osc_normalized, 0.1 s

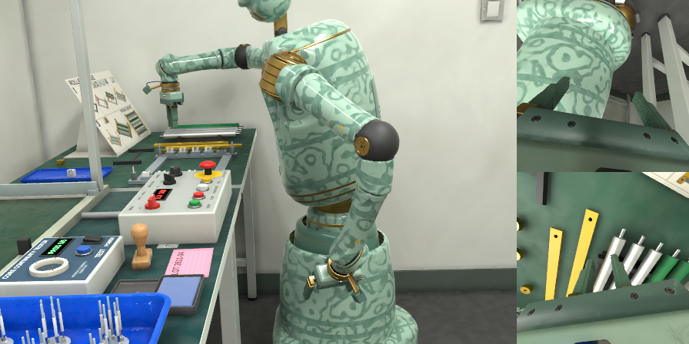R 584 -376 833, 0 1 -100, 59 -81 0, 28. L 28 258 485, 23 -59 -78, 93 37 -1, 110. Base. Camera 39 1599 1165, 11 -96 -25, -99 -11 -4

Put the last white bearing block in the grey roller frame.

[0.000, 0.000, 0.000, 0.000, 0.000, 0.000, 0.49, 0.000, 0.000, 0.000, 0.000, 0.000, 0.000, -1.00, 0.007, 0.000, 0.081]
